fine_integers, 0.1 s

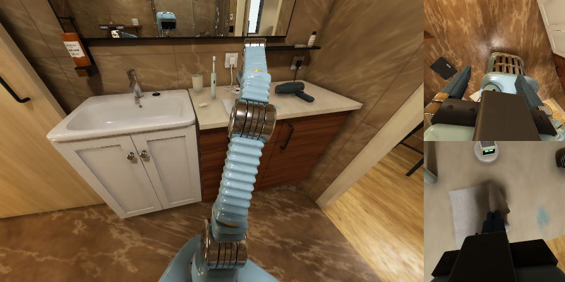R 240 -762 919, 18 -50 -85, -76 -61 20, 4. L 425 202 892, 0 0 -100, 0 -100 0, 94. Camera 17 -74 1170, 41 -66 -63, -85 -52 0
23977,-76237,91929,24517,-10921,5348,391,42509,20203,89242,-31401,-7,34,9400

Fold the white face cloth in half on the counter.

24117,-76110,91982,24503,-10901,5367,0,42495,20213,89240,-31415,-3,22,9400
